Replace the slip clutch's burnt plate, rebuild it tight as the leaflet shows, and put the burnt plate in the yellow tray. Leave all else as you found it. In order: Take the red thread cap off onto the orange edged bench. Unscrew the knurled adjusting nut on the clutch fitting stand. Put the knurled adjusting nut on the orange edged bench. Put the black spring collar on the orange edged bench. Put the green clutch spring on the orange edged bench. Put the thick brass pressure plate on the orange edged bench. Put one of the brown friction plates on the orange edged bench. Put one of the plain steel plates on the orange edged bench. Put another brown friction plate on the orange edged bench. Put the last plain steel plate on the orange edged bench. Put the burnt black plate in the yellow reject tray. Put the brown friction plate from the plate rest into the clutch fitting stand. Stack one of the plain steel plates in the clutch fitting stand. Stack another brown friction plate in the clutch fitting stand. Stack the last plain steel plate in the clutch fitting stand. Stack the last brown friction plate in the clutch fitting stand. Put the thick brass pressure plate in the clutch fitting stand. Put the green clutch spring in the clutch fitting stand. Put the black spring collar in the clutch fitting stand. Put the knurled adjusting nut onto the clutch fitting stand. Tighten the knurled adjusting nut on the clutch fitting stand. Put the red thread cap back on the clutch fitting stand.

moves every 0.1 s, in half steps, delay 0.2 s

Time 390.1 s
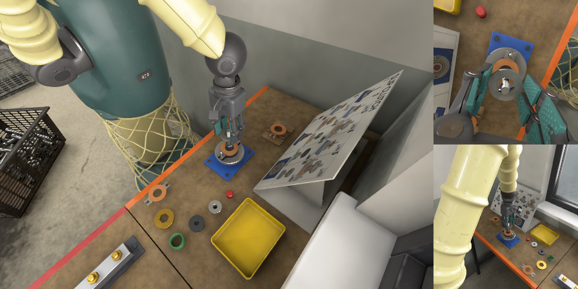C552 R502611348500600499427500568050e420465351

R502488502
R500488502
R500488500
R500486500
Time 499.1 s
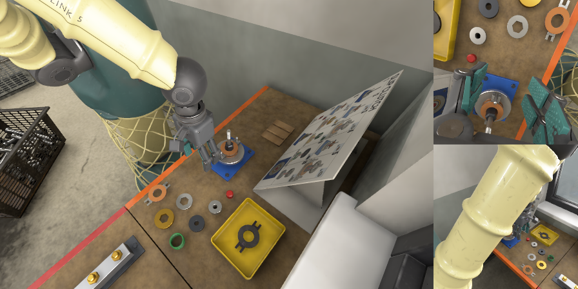C552 R480614324500600500427500568065e395470324

R453542453
R454544457
R466542468
R481540481
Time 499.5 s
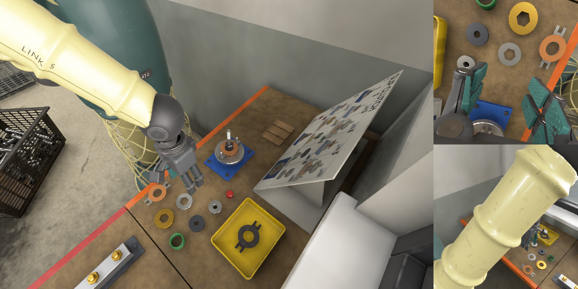C552 R469623313500600500427500568065e392474318

R492540492
R498538500
R502528500
R502520500
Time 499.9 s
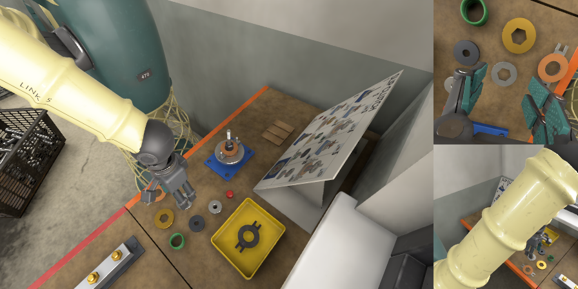C552 R465633309500600500427500568065e396477315

hold
R502502500
hold
hold
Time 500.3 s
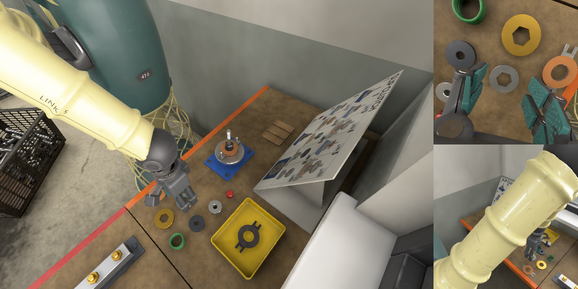C552 R465637309500600500427500568065e399479315

R500502500
R500504500500500500503
R500510500
R502514500500500500495
R502516500
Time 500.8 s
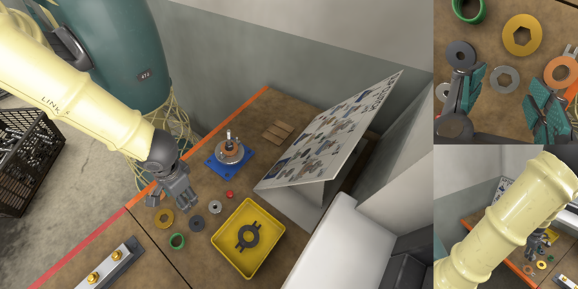C552 R465638309500600500427500568068e400479315

R502518502500500500495
R502518502
R502514500
R500510500
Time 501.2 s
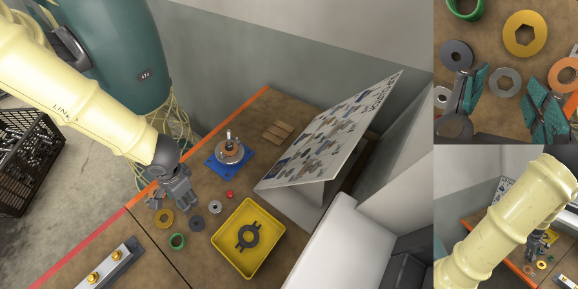C552 R466642309500600500427500568062e404481314

R500508500
hold
hold
R500500500500500500482
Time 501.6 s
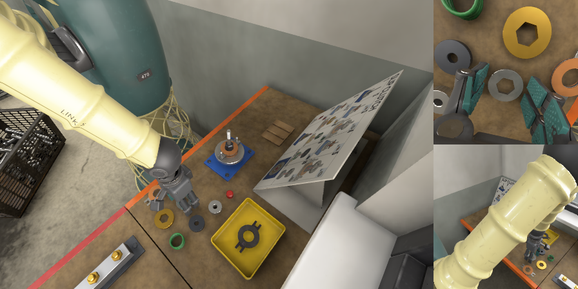C552 R466643309500600500427500568062e405482314

hold
hold
hold
hold
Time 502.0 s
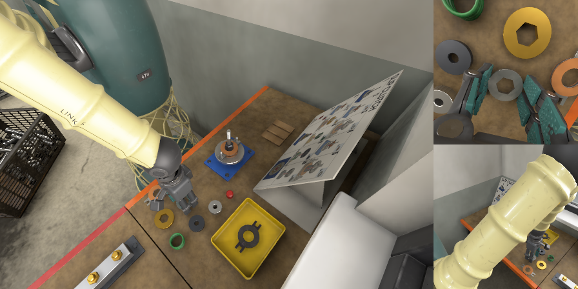C552 R466643309500600500427500568050e405482314

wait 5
R500498500
R500494500
R500480500e478492499
R500464500
R500448500
